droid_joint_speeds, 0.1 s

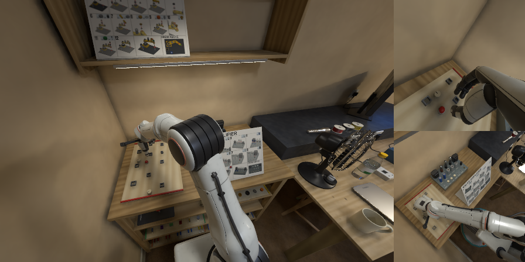R joints -25 25 97 -24 23 22, 697 292 915, 2 4 -100, 98 21 3, 30, tips 21 41 177, 34 93 178, 9 92 178, -14 57 94, -30 56 84. Torso joints 465. Base. Camera 25 134 1545, 77 -21 -61, -27 -96 0

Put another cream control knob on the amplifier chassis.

[-0.01, 0.17, -0.19, 1.25, -0.06, -1.65, 0.78, 0.000, 0.000, 0.000, 0.000, 0.000, 0.000, 0.000, 0.000, 0.000, 0.000, 0.000, 0.000, 0.000, 0.000, 0.000, 0.000, 0.000, 0.000, 0.00]
